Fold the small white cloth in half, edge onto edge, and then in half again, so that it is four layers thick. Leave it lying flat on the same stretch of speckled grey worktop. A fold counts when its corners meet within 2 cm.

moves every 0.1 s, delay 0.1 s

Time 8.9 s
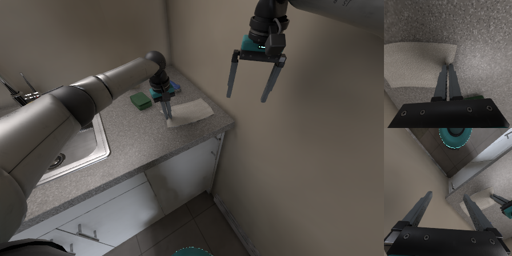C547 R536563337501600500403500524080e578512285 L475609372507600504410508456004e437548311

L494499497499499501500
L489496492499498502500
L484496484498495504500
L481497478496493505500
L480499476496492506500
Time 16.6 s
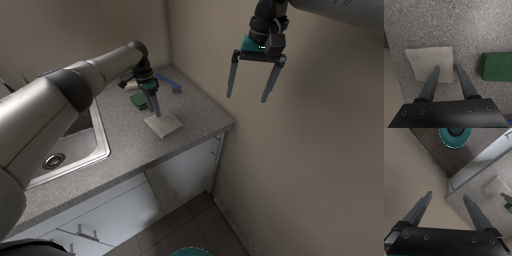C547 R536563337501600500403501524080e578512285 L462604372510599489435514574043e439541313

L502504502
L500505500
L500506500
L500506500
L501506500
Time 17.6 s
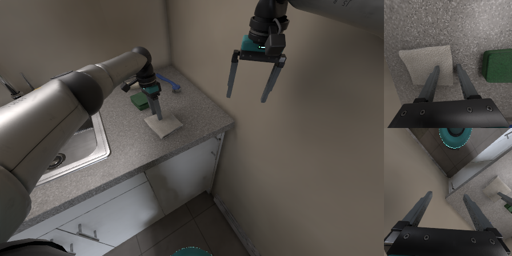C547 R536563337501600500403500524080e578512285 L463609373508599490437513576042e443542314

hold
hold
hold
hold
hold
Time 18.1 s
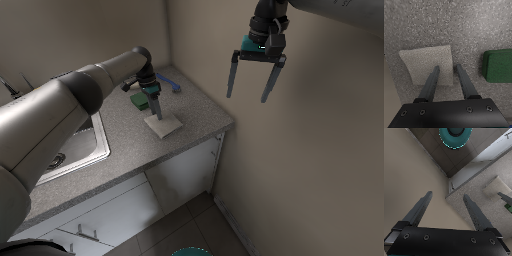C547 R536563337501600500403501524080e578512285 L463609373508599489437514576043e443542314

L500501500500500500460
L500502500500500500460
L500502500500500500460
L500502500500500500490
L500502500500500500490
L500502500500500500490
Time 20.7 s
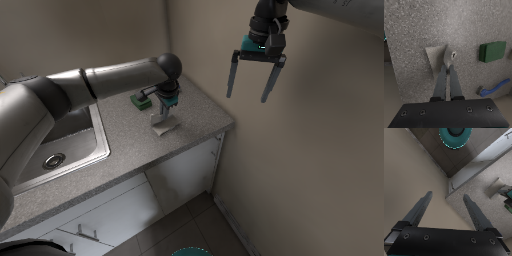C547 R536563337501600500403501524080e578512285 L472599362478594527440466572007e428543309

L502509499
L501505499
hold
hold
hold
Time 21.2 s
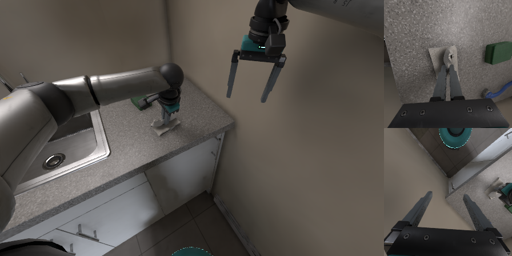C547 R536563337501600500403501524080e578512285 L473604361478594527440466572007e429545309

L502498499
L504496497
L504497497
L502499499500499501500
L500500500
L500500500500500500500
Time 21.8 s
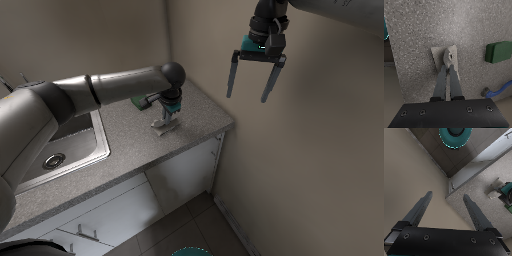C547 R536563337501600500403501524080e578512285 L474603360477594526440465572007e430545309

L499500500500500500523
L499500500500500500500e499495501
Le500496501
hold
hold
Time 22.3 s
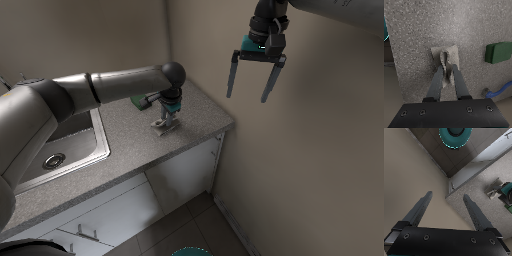C547 R536563337501600500403500524080e578512285 L474603360478594526440466572027e429543309

hold
L501500499
L505499494499500499500
L510496489498500498500
L514491484494500495500
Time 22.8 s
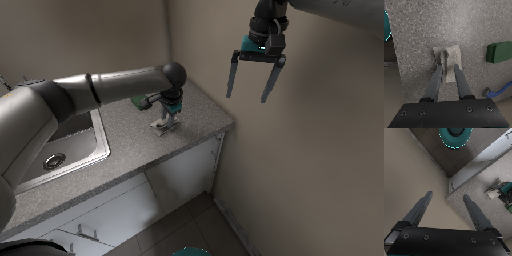C547 R536563337501600500403501524080e578512285 L475603358479594525439467572030e429544309

L515485481490500491500
L509480486488500490500
L500477494488500490500
L485480500490500491500
L473487504492500493500
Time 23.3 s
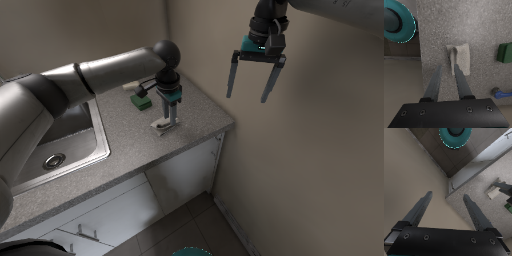C547 R536563337501600500403500524080e578512285 L479593352494600508436490576030e428541309

L471497505494500495500
L477505504496500497500
L487510502
L496510501
L500507500
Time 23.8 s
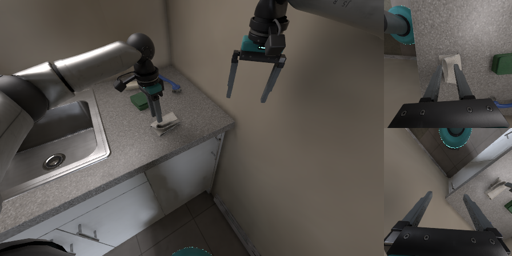C547 R536563337501600500403500524080e578512285 L468594353501600500436500577030e420540306

hold
hold
hold
L499514501
L499527501
L500528499
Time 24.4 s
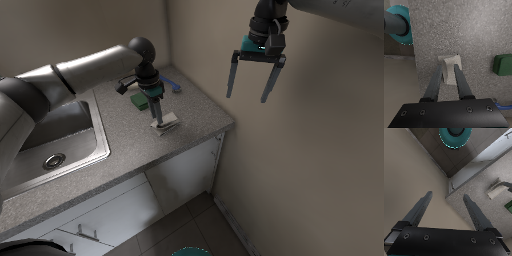C547 R536563337501600500403500524080e578512285 L468597354500600500436500577030e420542305

L501520498
L501512498
L500507499
L500504500
L500501500
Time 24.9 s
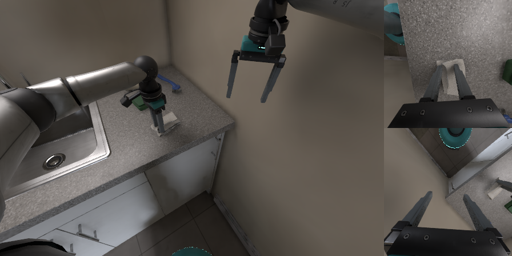C547 R536563337501600500403501524080e578512285 L468607353500600500436500577030e421546304

L500494500
L500486500
L500477500
L500473500e498486503
L500482500
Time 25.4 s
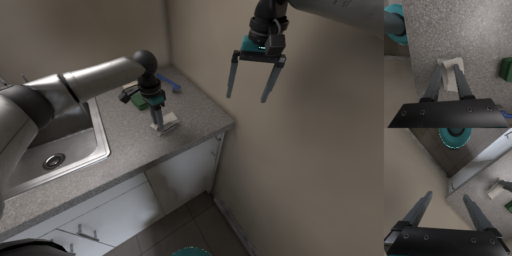C547 R536563337501600500403501524080e578512285 L468600353500600500436500577030e420542305

hold
hold
hold
L503484502500500500540
L507468506500500500540
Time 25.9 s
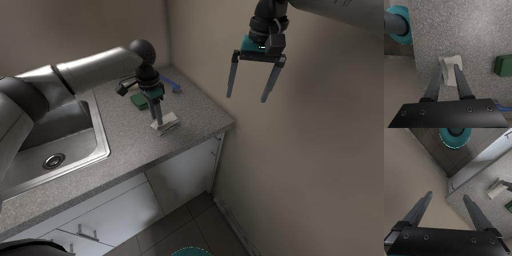C547 R536563337501600500403501524080e578512285 L468596353500600500436500577031e420541305

L515461513500500500540
L520465517500500500535
L520471517
L515480513
L508490507
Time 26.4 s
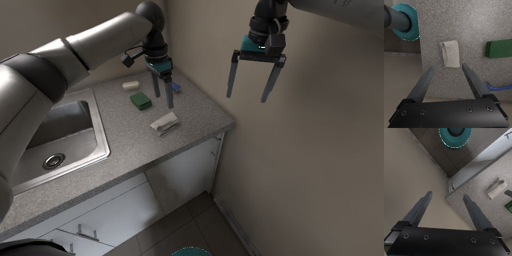C547 R536563337501600500403501524080e578512285 L477577361500600500436500577080e432533312

hold
L500500500
hold
hold
hold
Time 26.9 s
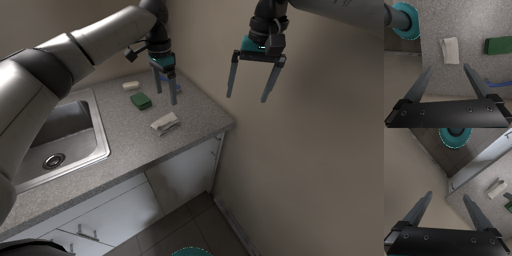C547 R536563337501600500403501524080e578512285 L478576361500600500436500577080e433532313

hold
hold
hold
hold
hold
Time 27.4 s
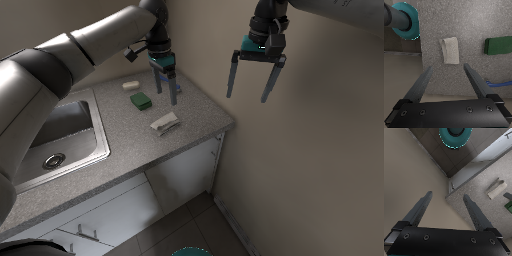C547 R536563337501600500403501524080e578512285 L478576361500600500436500577080e433532313

done
